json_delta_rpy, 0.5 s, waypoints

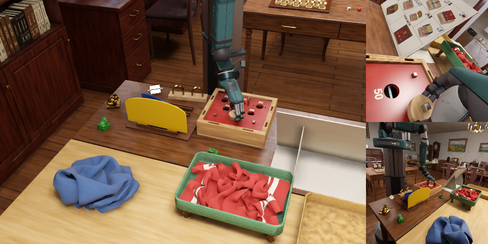R 40 474 78, -5 2 -100, 6 100 1, 44, tips 15 15 124, 21 74 126, 4 74 126. Base. Camera 551 1537 972, -21 -76 -62, -95 30 -5

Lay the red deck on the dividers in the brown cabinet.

{"arm": {"position": {"x": 0.2, "y": 0.2, "z": -0.1}, "grip": 0.74, "thumb": {"thumb_x": -0.1, "thumb_y": -16.1, "thumb_z": -1.1}, "index": {"index_x": 0.3, "index_y": 18.2, "index_z": -1.1}, "middle": {"middle_x": -0.3, "middle_y": 17.0, "middle_z": -0.9}}, "base": {"forward": 0.1, "left": 0.0, "turn_left": 0.1}}
